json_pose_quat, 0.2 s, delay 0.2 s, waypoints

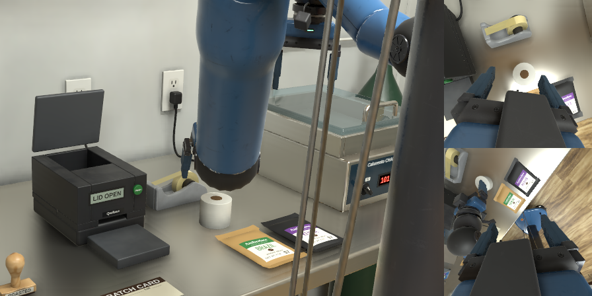R 625 124 348, 0 0 -100, 0 -100 0, 94. L 695 303 130, 45 15 -88, 31 -95 -1, 94. Camera -661 171 620, 95 7 -31, 10 -99 7
{"right": {"position": [0.625, 0.124, 0.348], "rotation": [0.000, 1.000, 0.000, 0.000], "gripper": 0.094}, "left": {"position": [0.695, 0.303, 0.130], "rotation": [0.040, -0.958, -0.149, -0.242], "gripper": 0.094}}

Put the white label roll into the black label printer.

{"right": {"position": [0.626, 0.124, 0.348]}, "left": {"position": [0.701, 0.285, 0.107], "rotation": [0.040, -0.954, -0.154, -0.255]}}
